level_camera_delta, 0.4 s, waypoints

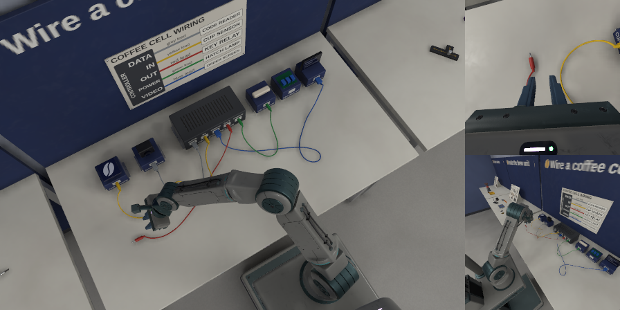R -300 1355 281, -48 86 -17, -34 0 94, 23. Base. Camera 1441, -1 93 36, 100 1 0

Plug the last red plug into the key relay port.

R470521466499487502500 B500500500
